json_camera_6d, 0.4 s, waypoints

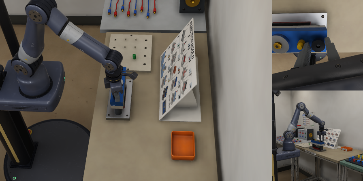R -87 23 1786, 4 64 76, 21 74 -63, 34. Base. Camera 1523, -4 -64 -77
{"arm": {"position": [-0.087, 0.023, 1.786], "rotation": [0.976, -0.187, 0.112, 0.215, 0.742, -0.635], "gripper": 0.034}, "base": [0.000, 0.000, 0.000]}

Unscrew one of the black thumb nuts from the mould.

{"arm": {"position": [-0.087, 0.023, 1.786], "rotation": [0.975, -0.190, 0.115, 0.219, 0.741, -0.635], "gripper": 0.022}, "base": [0.000, 0.000, 0.000]}
